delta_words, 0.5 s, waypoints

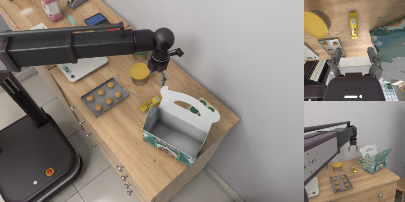R 23 739 567, -10 99 -6, 58 0 -81, 62. Camera 1744, 1 85 53, 100 -1 0

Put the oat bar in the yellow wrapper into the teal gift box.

R down 92 away 1 tipaway 0
